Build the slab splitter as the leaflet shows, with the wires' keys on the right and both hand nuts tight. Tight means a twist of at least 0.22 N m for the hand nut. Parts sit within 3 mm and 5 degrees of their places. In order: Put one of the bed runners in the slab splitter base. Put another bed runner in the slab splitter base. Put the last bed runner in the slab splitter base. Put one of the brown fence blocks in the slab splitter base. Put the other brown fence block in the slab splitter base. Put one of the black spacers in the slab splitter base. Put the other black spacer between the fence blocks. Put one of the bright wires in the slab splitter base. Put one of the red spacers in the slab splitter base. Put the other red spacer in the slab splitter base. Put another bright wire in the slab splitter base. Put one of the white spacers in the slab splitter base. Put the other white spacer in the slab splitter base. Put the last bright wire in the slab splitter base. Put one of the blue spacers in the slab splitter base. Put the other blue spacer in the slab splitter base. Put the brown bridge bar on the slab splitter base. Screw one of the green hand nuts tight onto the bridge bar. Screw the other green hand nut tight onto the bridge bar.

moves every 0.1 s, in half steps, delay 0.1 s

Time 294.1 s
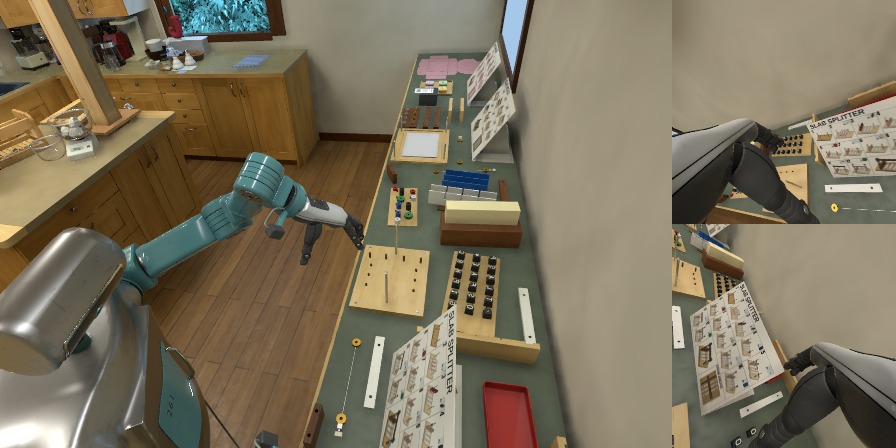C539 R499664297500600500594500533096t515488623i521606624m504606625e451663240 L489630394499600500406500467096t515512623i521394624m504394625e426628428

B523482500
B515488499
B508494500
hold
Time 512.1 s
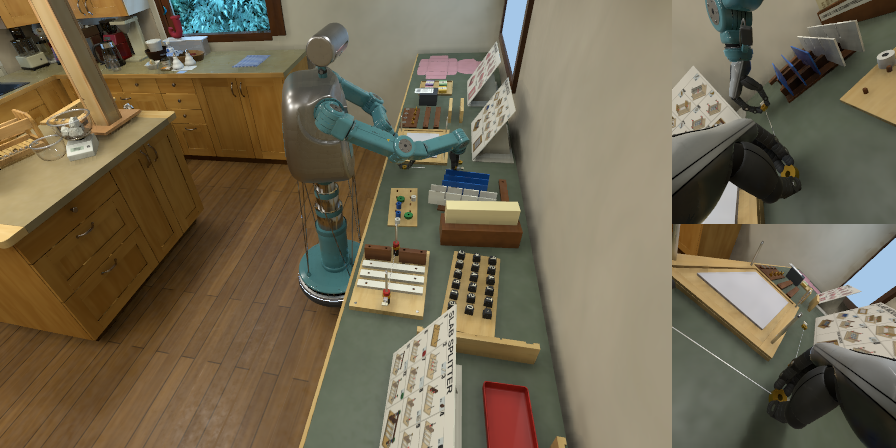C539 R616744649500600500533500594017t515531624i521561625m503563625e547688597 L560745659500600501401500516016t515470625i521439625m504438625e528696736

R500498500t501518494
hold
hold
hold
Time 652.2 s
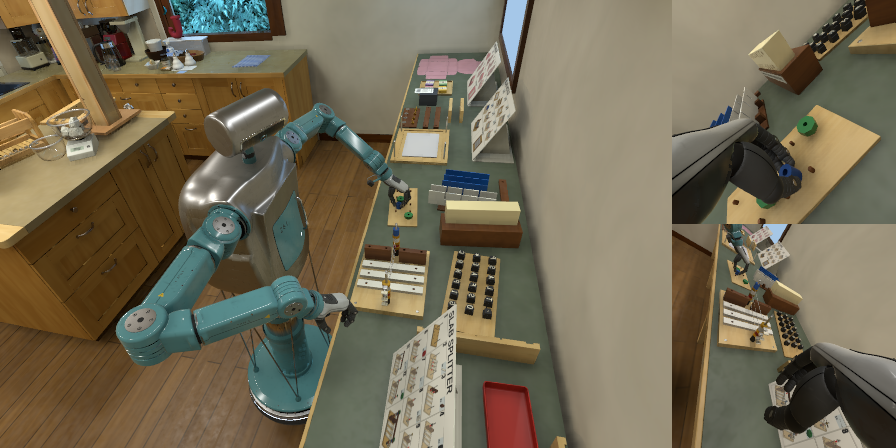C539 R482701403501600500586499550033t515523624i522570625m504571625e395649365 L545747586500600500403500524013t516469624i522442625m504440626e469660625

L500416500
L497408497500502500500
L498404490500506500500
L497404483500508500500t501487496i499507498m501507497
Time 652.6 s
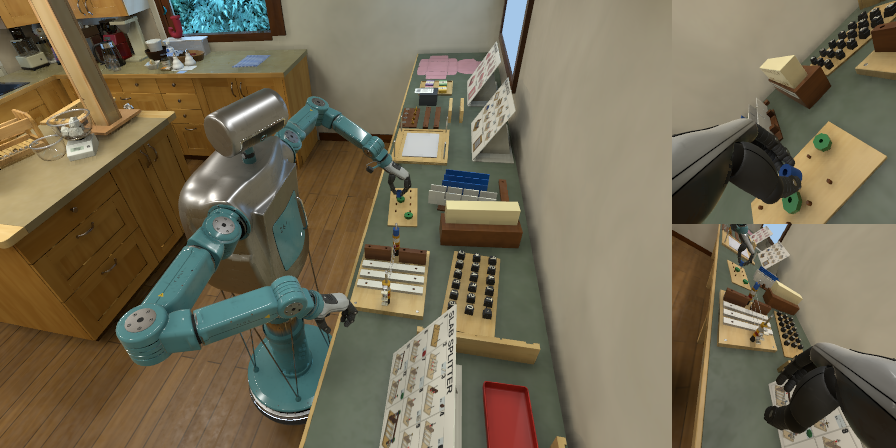C539 R482701403501600500586499550033t515523624i522570625m504571625e395649365 L545729586501600500403501525013t516469624i522442625m504440626e465654628

L493406477500508500500t501485495i499508497e482486507
L490412469500508500500t501483495i499509497m501508497
L489418456500508500500m500508497
L486428443499510502500
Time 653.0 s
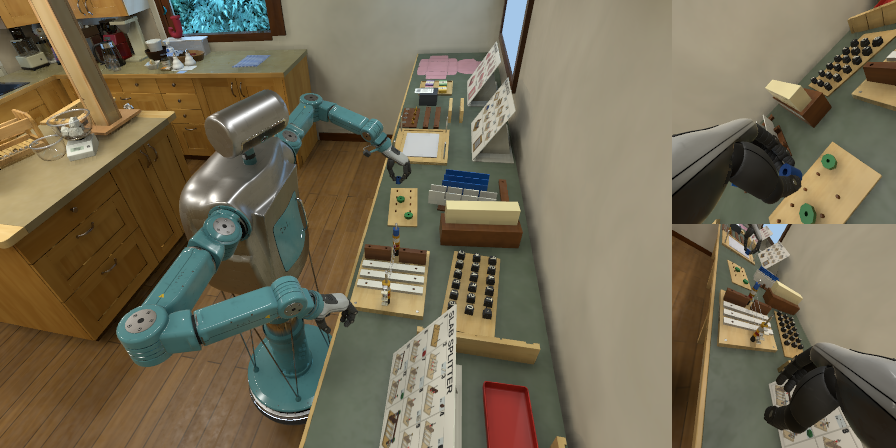C539 R482701403500600500586499550033t515523624i522570625m504571625e395650365 L543709580501600500405501531012t516468624i521442625m504440626e461650629

L483440431499510502500t500487496i499508497m500507497
L481452424500508500500t500489497i499507498
L480466417500508500500
L480474412500508500500t500487496i499508497e555516479
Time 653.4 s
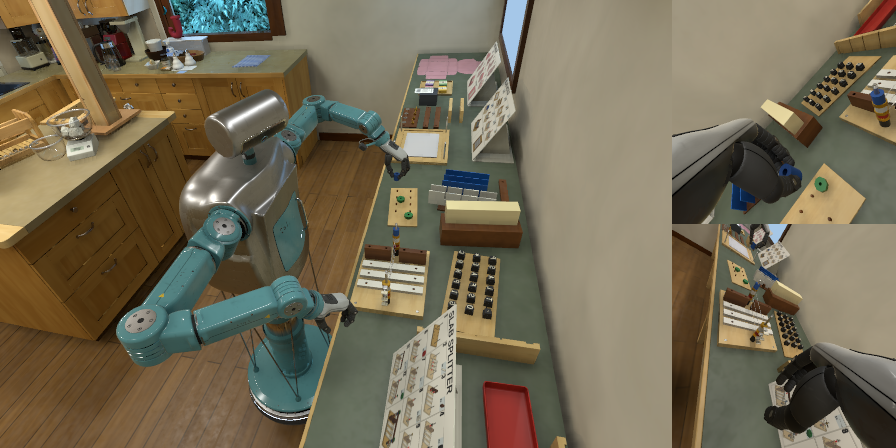C539 R482701403501600500586499550033t515523624i522570625m504571625e395650365 L539697565501600500407501537012t516469624i521441625m504441626e465652627

L480482408500508500500t500485496i499509497m501507497e562518473
L479488405500508500500t500484495m501508497
L477496404499510502500
L480496403500510500500
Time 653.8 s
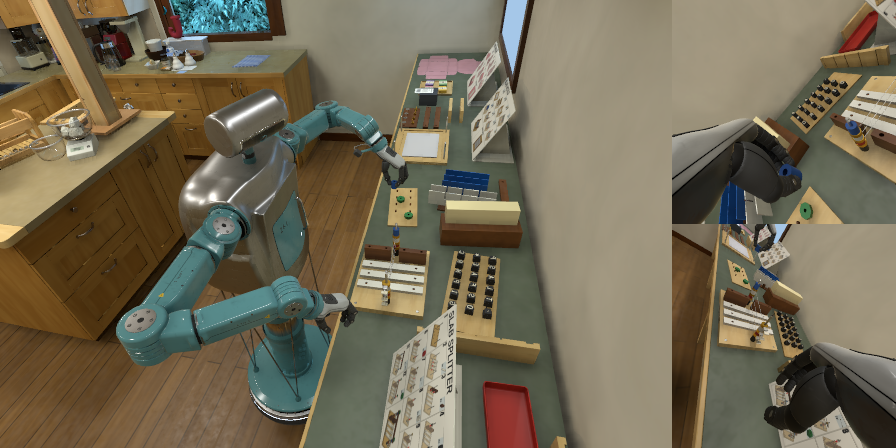C539 R482701403501600500586500550033t515523624i522570625m504571625e395649365 L535694545501600501410500543012t516468624i521441625m504441626e478656622

L479496405500508500500
L480498403498508499500
L481500404498508499500e570514426
L481504404500508500500e566510420
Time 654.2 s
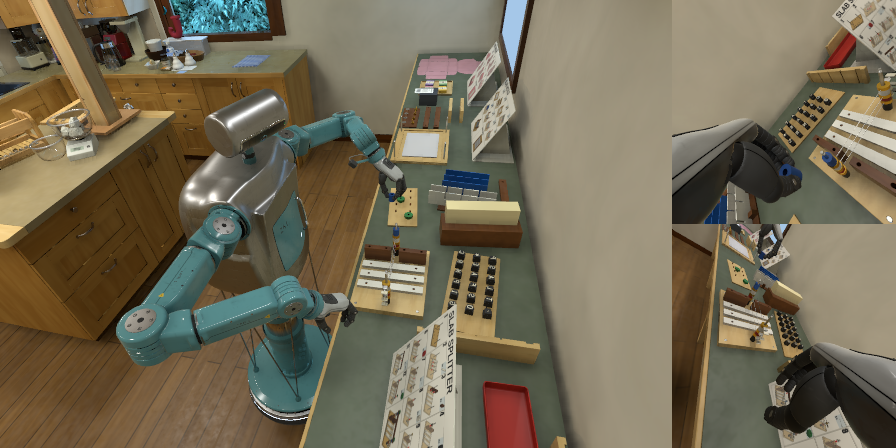C539 R482701403501600500586500550033t515523624i522570625m504571625e395649365 L530693525501600500412501548012t516468624i521442625m504441626e494661609

L481506404500508500500
L481508404500510500500t500487496i500508497m501507497
L482510407500510500500t499489497i500506498m500506497
L484510408500508500500
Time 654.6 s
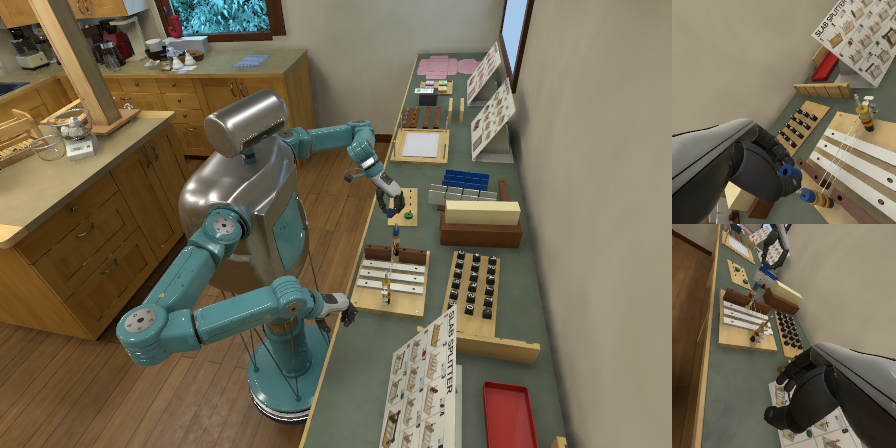C539 R482701403501600500586500550033t515523624i522570625m504571625e395649365 L526694505501600501416500554012t516469624i521442625m504441626e507664591

L484508408498508499500
L485508406498508499500
L486510408498508499500t500488496e517502413
L483514409500508500500t500486496i499507497m501507497e512500415
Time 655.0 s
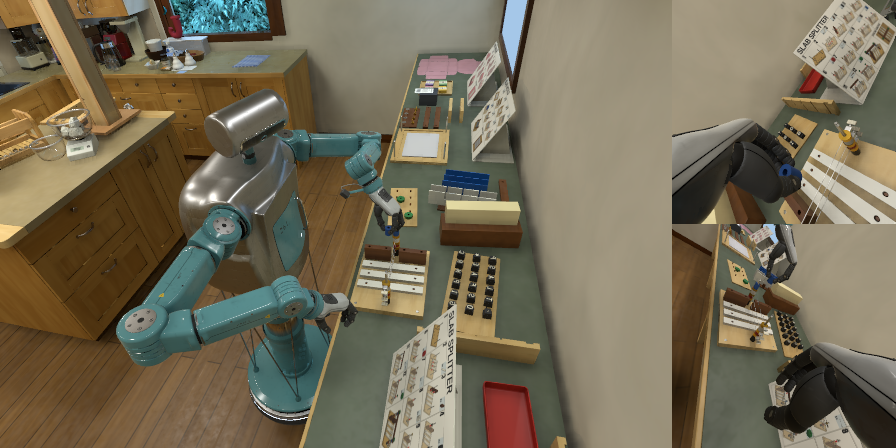C539 R482701403500600500586500550033t515523624i522570625m504571625e395649365 L523696485501600500419500559012t516469624i521442625m503441626e514666572

L483518409500508500500t500485495i499508497e505504415
L482522409t500484495i499509497m501508497e502510413
L483530411498502499500e494514416
L483536420e490516425
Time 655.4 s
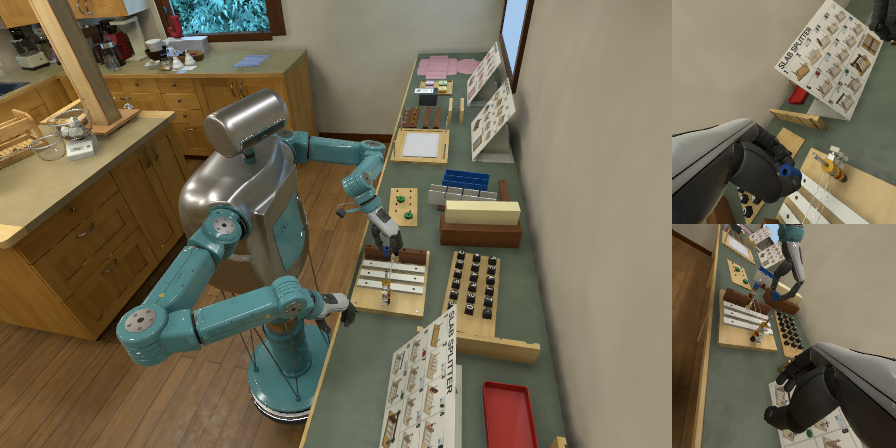C539 R482701403500600500586500550033t515523624i522570625m504571625e395649365 L520701465500600501421500562012t516468624i521442625m503441626e515667553

L489524451
L497510483
Lt500487496i500507498m501507497
Lt500489497i500505498m501506497
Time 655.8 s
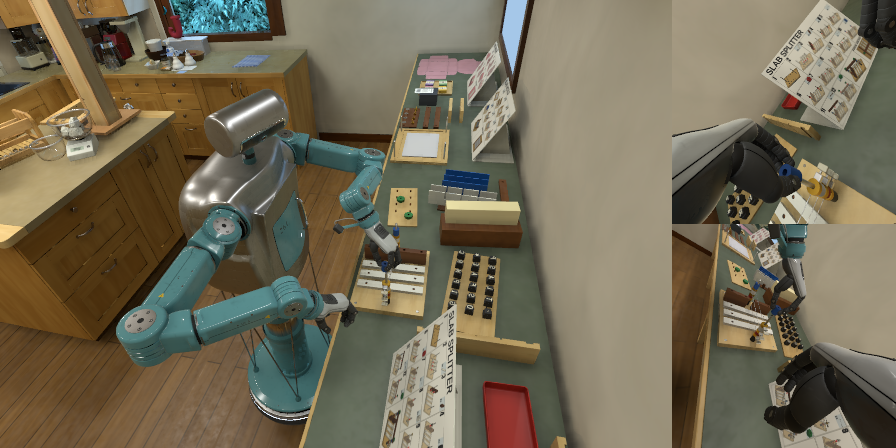C539 R482701403501600500586499550033t515523624i522570625m504571625e395649365 L518705456501600501422500562012t516468624i521442625m503441626e514669542

hold
hold
hold
hold
hold
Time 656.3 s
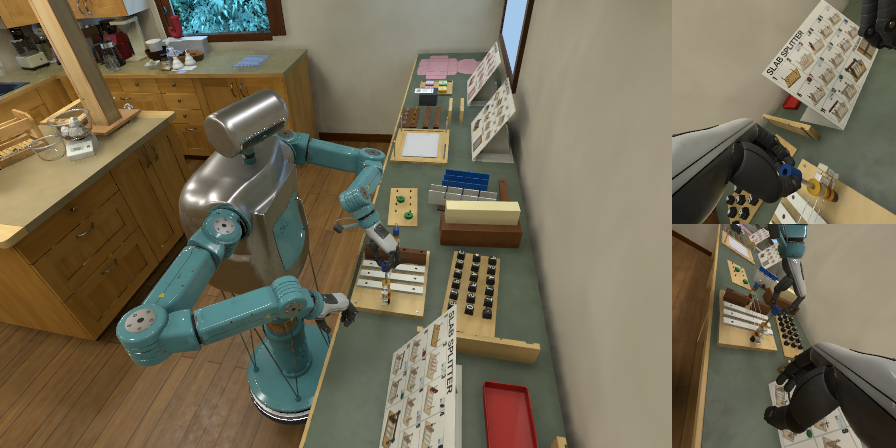C539 R482701403501600500586499550033t515523624i522570625m504571625e395649365 L518705457501600500422501562012t516469624i522442625m504441626e514669543

L502504501
L502508501
L504508502501500498500
L504508500
hold
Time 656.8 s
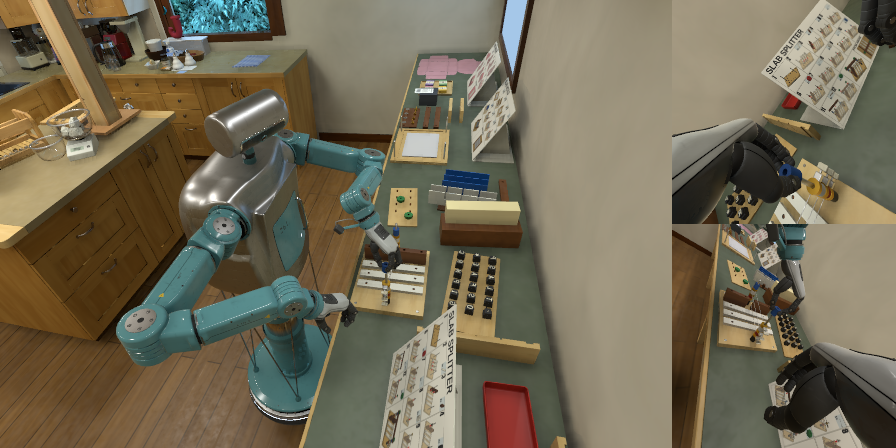C539 R482701403501600500586499550033t515523624i522570625m504571625e395649365 L518706457501600500422501562012t516469624i522442625m504441626e514670543

hold
hold
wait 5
L499502502
L499504502
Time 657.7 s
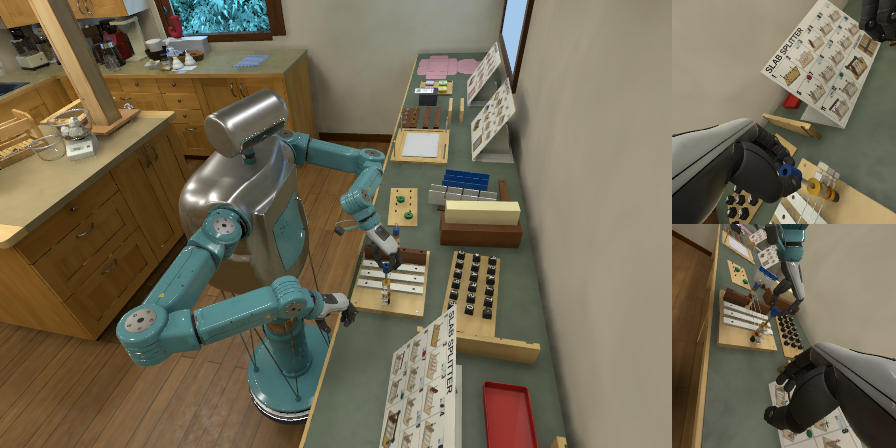C539 R482701403501600500586499550033t515523624i522570625m504571625e395649365 L519707457502600500422501562012t516469624i522442625m504441626e514670543

L500506500
L498506499
L498506499
L500504500
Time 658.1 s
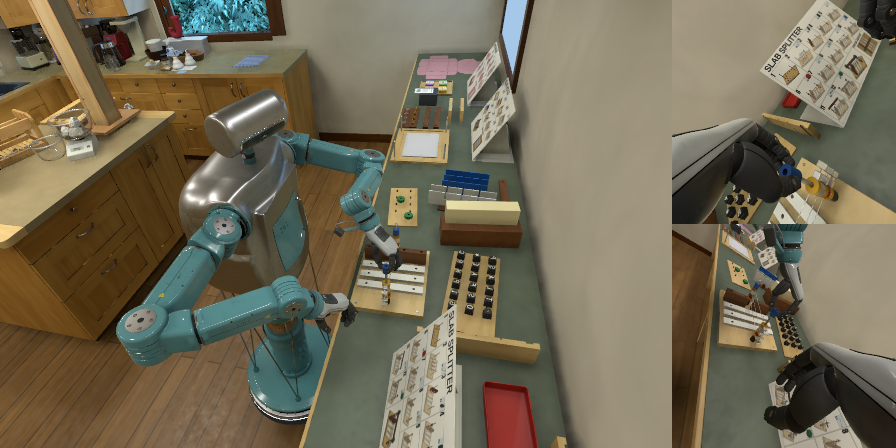C539 R482701403501600500586499550033t515523624i522570625m504571625e395649365 L518708457502600501422501562012t516469624i522442625m504441626e514671543

L500502500
hold
hold
hold
hold
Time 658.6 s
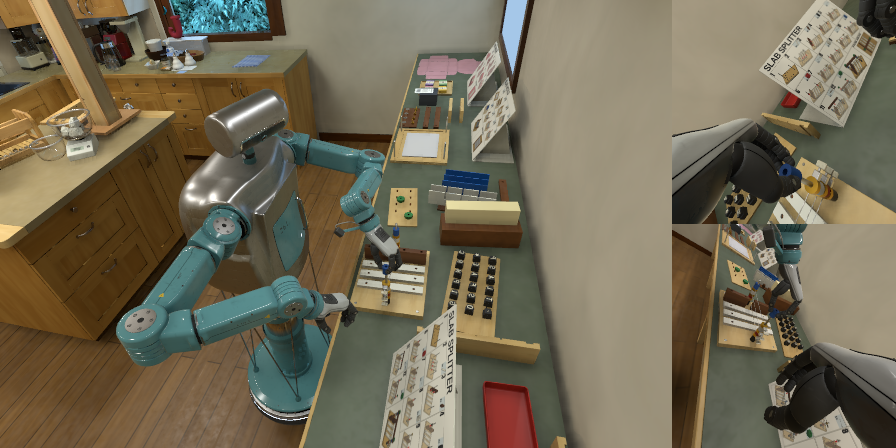C539 R482701403501600500586499550033t515523624i522570625m504571625e395649365 L519708457502600501422501562012t516469624i522442625m504441626e514671543

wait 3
L500506500
L500510500
L500512500
L500512500
Lt501487496i499506498m501507497
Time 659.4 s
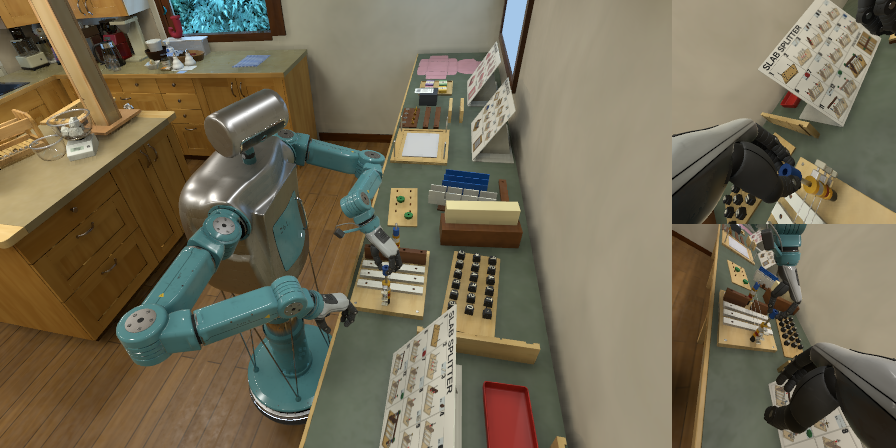C539 R482701403501600500586499550033t515523624i522570625m504571625e395649365 L519709457502600500422501562012t516469624i522442625m504441626e513672543

Lt501489496i499505498m501507497
hold
Lt500489497
hold
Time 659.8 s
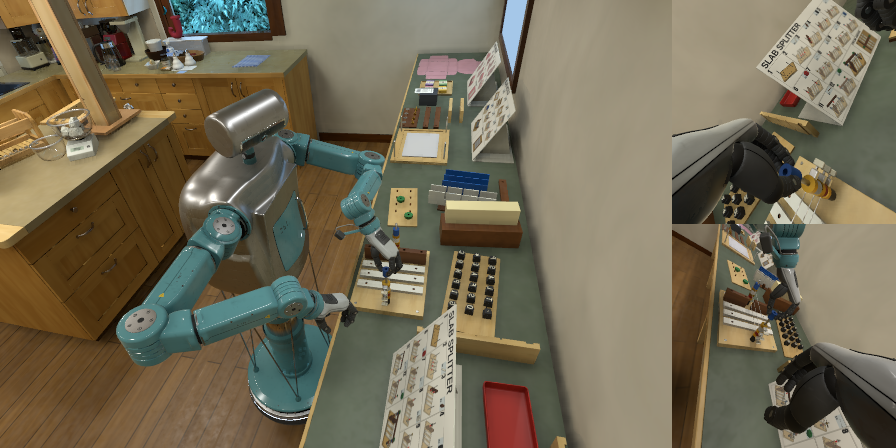C539 R482701403501600500586499550033t515523624i522570625m504571625e395649365 L519711457502600501422501562012t516469624i521441625m504441626e513673543

hold
hold
hold
hold
L500516500
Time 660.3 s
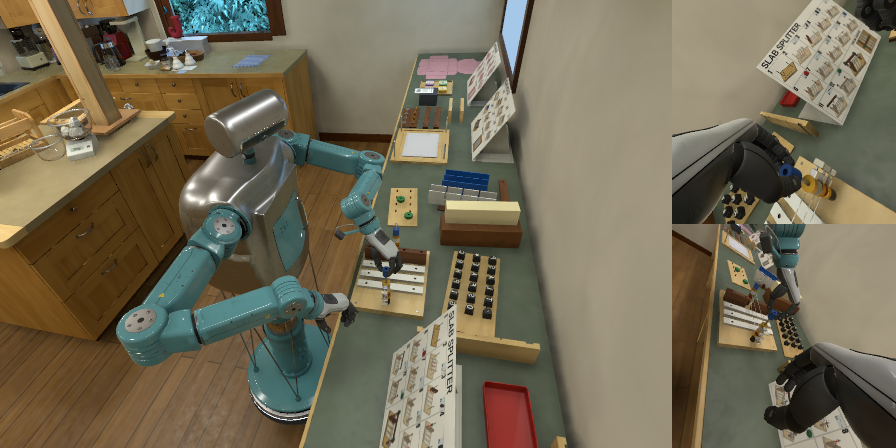C539 R482701403501600500586499550033t515523624i522570625m504571625e395649365 L519711457502600501422501562013t516469624i521442625m504441626e513672543

L499532497
L498540499
L498536499
L500524500t501487496i499506498
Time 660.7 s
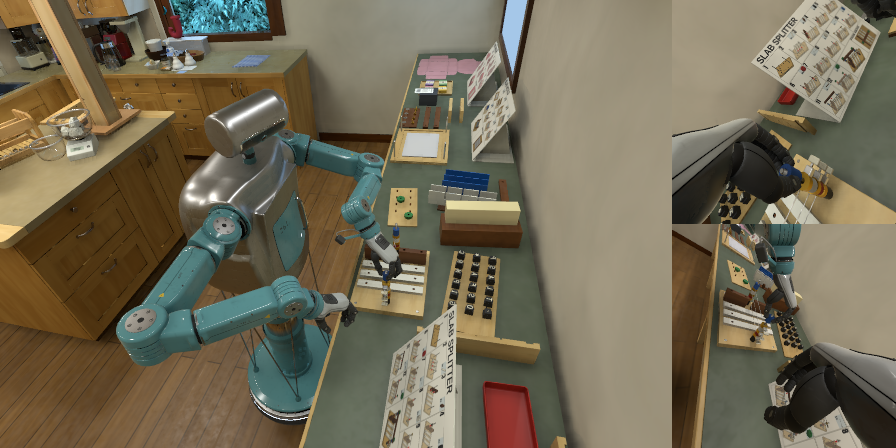C539 R482701403501600500586499550033t515523624i522570625m504571625e395649365 L519716457502600501422501562013t516469624i521442625m504441626e512675544

Lt501485496i499507498
Lt501483495i499508498m500508497
Lt500489497i500505499m500506498
Lt500492498i500504499m500505498
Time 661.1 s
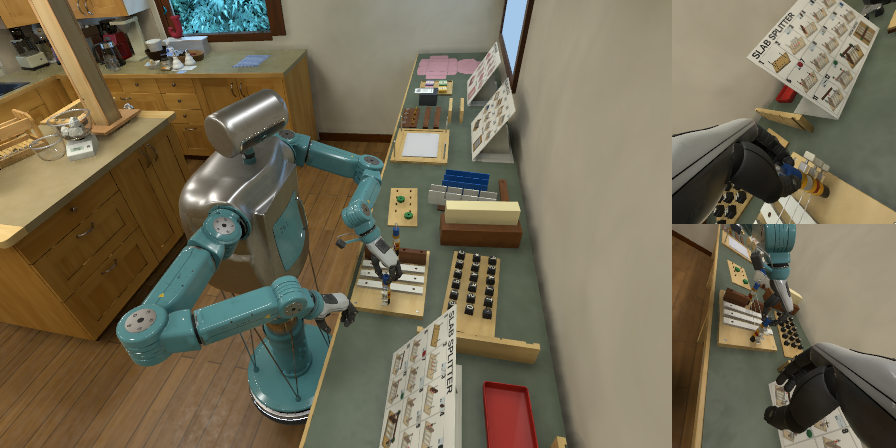C539 R482701403501600500586499550033t515523624i522570625m504571625e395649365 L519719457502600501422501562012t516468624i521441625m504441626e512677544

Lt500498499i500502499m501502499
Lt500501500i500500499m501500500
Lt500501500i500499500m501499500
Lt500501500i500498500m500498500
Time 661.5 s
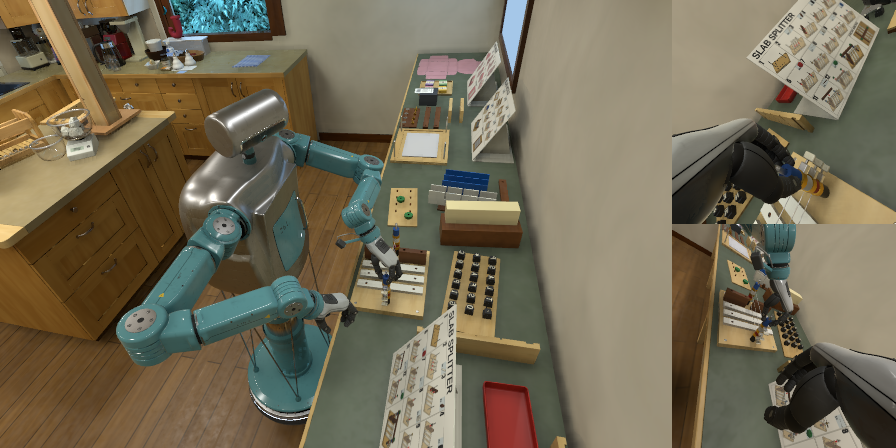C539 R482701403501600500586499550033t515523624i522570625m504571625e395649365 L519719457502600501422501562014t516470624i521441625m504440626e512677544

Lt500502500i499497500m500497500
Lt500505500i499493500m500493499
Lt500507500i500490500m500490499
Lt500504500i500493500m500493499
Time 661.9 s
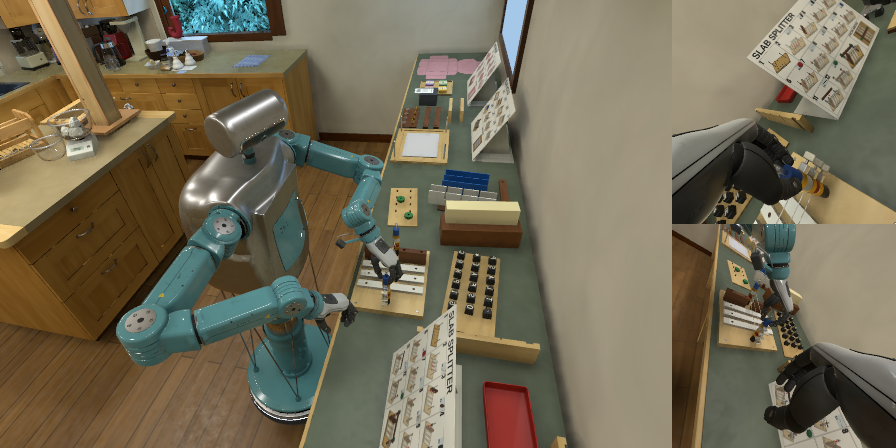C539 R482701403501600500586499550033t515523624i522570625m504571625e395649365 L519719457502600500422501562021t515472624i521437625m504436626e512677544

Lm500497500
L500496500
L498476499m500501500
L498456499
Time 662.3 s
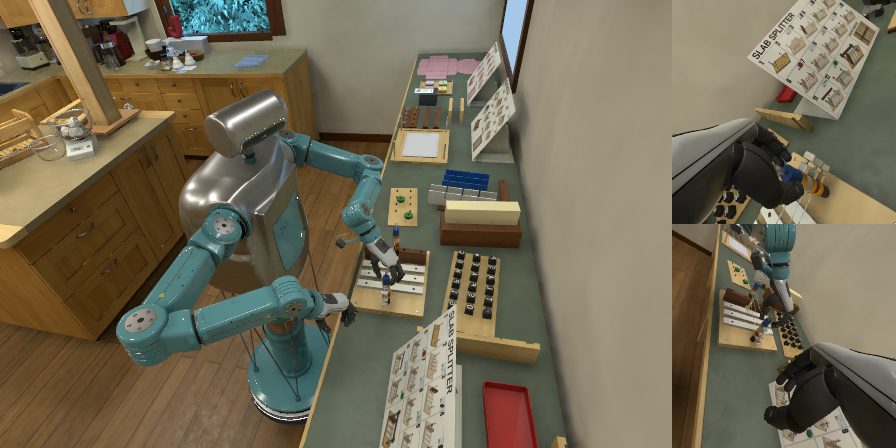C539 R482701403501600500586499550033t515523624i522570625m504571625e395649365 L519719457502600501422501562032t515477624i521430625m504429625e512677544

L500448500e509466495
L500450500
L499468502
hold
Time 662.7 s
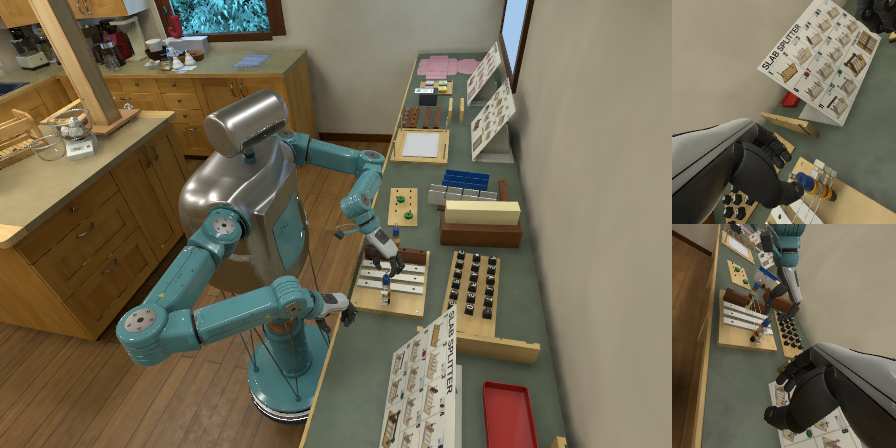C539 R482701403501600500586499550033t515523624i522570625m504571625e395649365 L519709457502600500422501562031t515477624i521430625m504430625e513671543

hold
hold
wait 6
L509474510
L516452523500498500500
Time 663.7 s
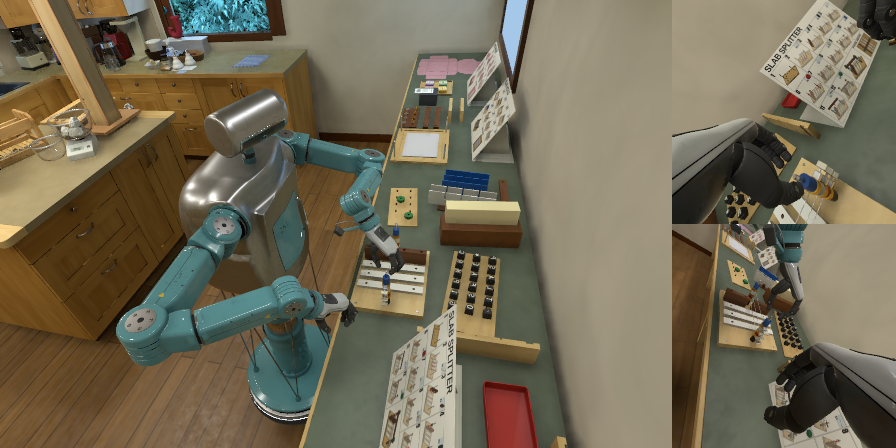C539 R482701403501600500586499550033t515523624i522570625m504571625e395649365 L518707457502600501422501562031t515477624i521430625m504430625e514671543

L527448534500488500500
L534458541500480500500t500503500i500497500m500497500
L538468548500472500500t500507500i500492500m500493500
L538476552501468503500m500493500
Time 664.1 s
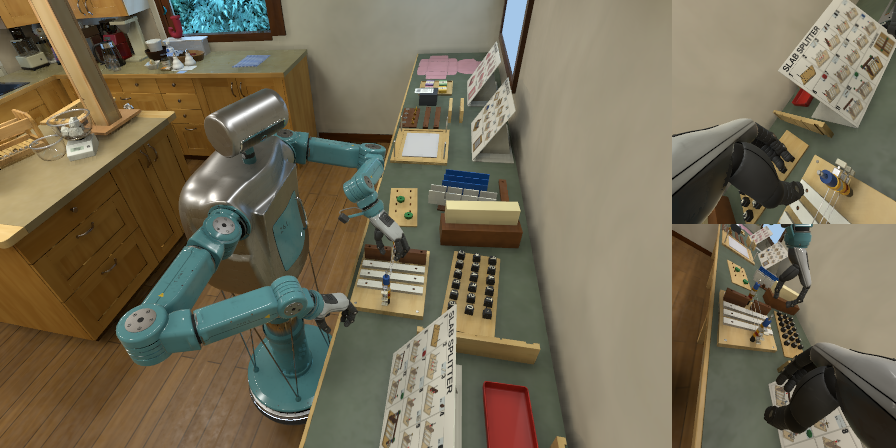C539 R482701403501600500586499550033t515523624i522570625m504571625e395649365 L524698463502600500417501556032t515477624i521430625m504430625e515666548

L536480556501466503500
L536484558500466500500i500499500e503486532
L536488558500466500500
L537490560500466500500
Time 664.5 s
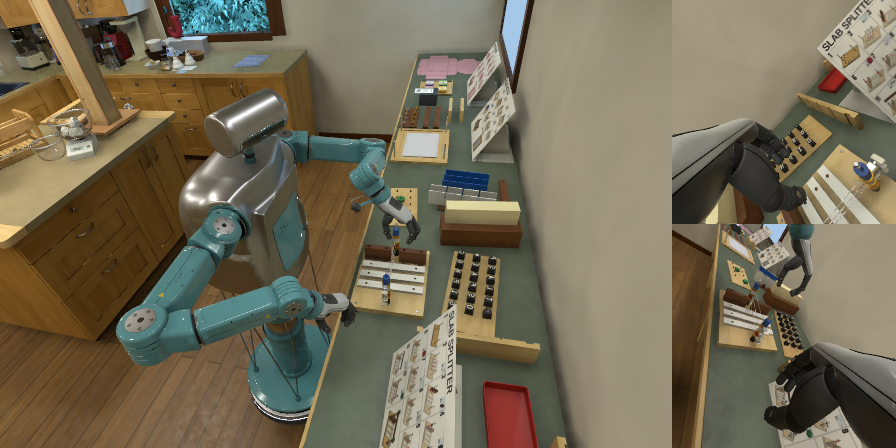C539 R482701403501600500586499550033t515523624i522570625m504571625e395649365 L531693475501600500406500534045t515483624i521423625m504423625e516664554

L538492561500466500500
L536496558502470501500e501486533
L523498537502480501500e501484522
hold
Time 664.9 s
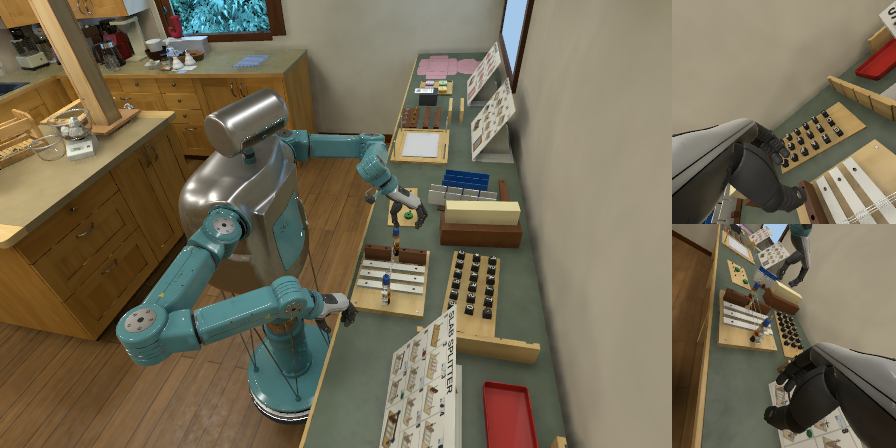C539 R482701403501600500586499550033t515523624i522570625m504571625e395649365 L539692487500600500401500511045t515483624i521423625m504423625e516662561

hold
L500500500
hold
B499504496
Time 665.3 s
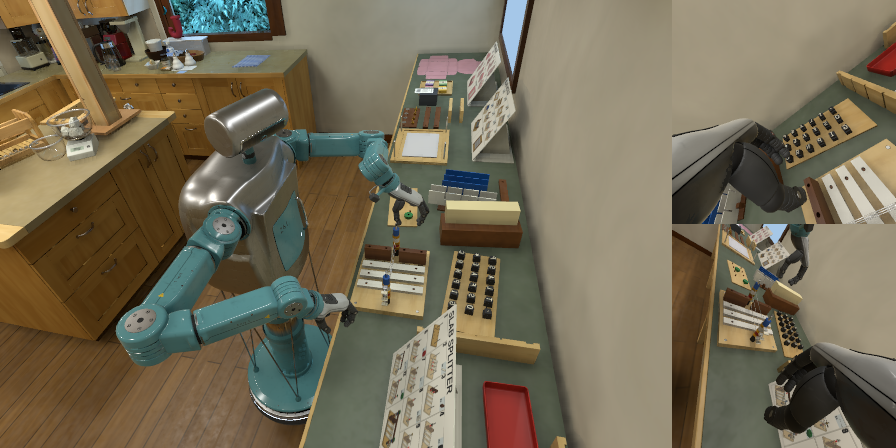C539 R482701403501600500586499550033t515523624i522570625m504571625e395649365 L540691489500600501400500507045t515483624i521423625m504423625e516661562

B497512490
B496521483
B494530476
B493537469
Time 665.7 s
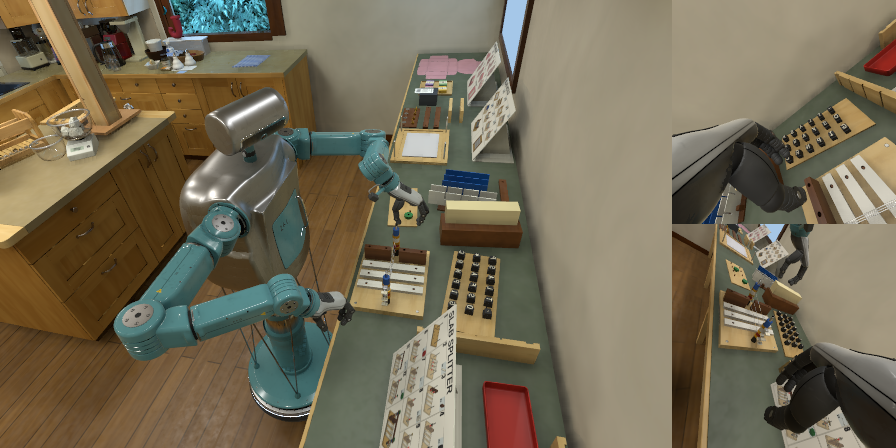C539 R480701406501600500588499548033t515523624i522570625m504571625e391649371 L540691490500600501401500510045t515483624i521423625m504423625e518661564

B492544464
B491550459
B490556454
B489560450
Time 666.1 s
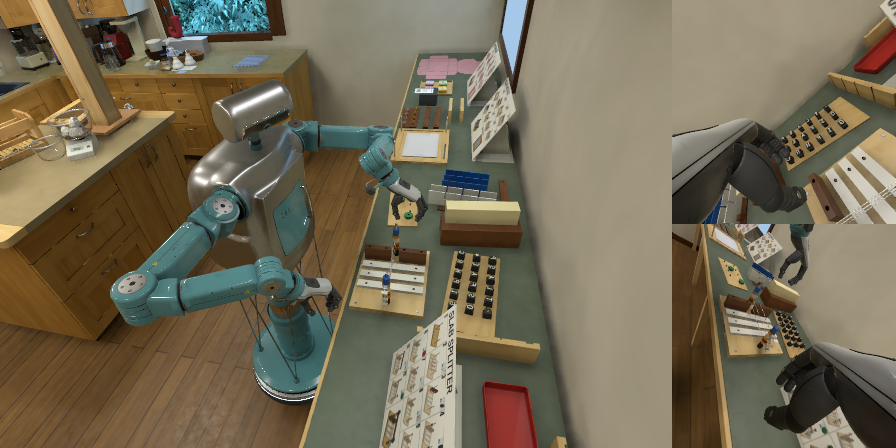C539 R471701419501600500592499538033t515523624i522570625m504571625e379649394 L540691496500600501402500521045t515483624i521423625m504423625e526661572

B489563448
B489565446
B488566445
B488567445
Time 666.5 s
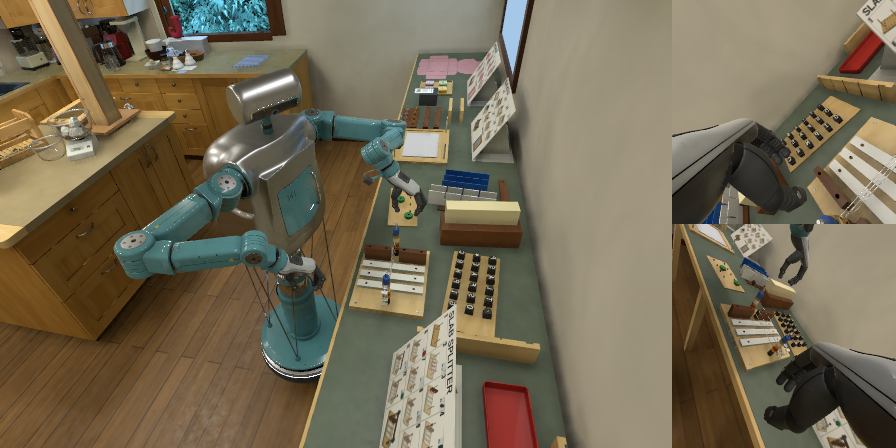C539 R460701439501600500597499523033t515523624i522570625m504571625e365649429 L541691504500600501407500536045t515483624i521423625m504423625e539661581

B489566446
B489563448
L501502498 B490559451
B490555454
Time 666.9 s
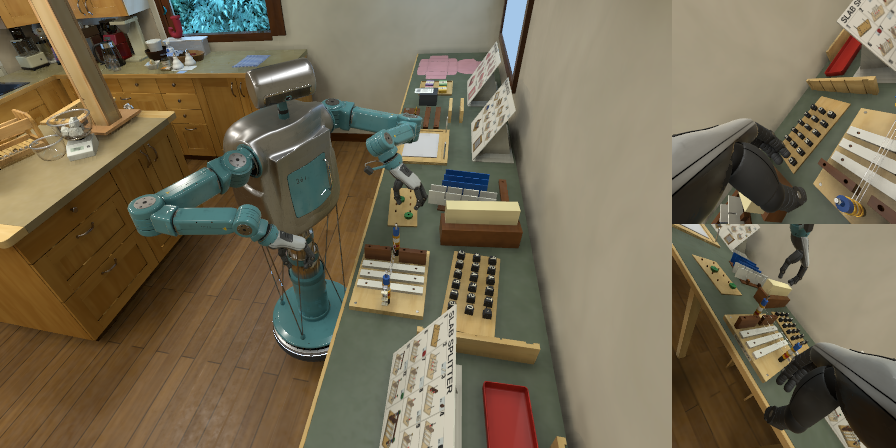C539 R452701462501600500600499506033t515523624i522570625m504571625e357649468 L543691513500600501414500552045t515483624i521423625m504423625e554661589

B491550458
B492544464
B493537470
B494529476
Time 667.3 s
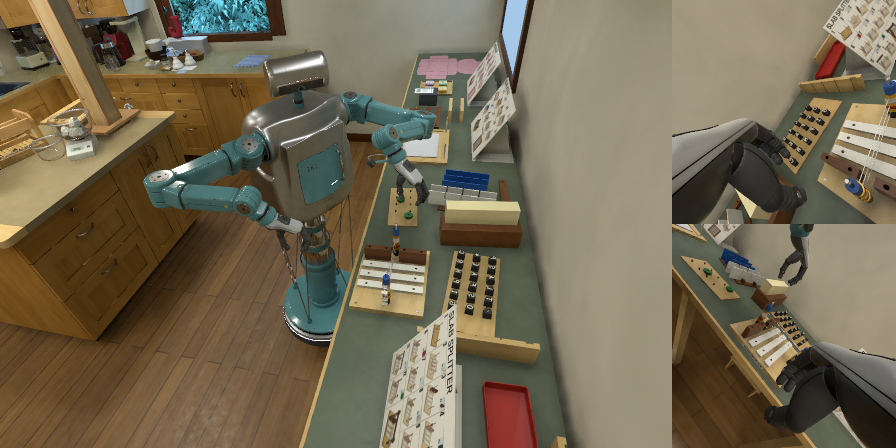C539 R449701481501600500600499493033t515523624i522570625m504571625e356649499 L546692519500600501422500562045t515483624i521423625m504423625e567661593

B496521482
B497512489
hold
hold
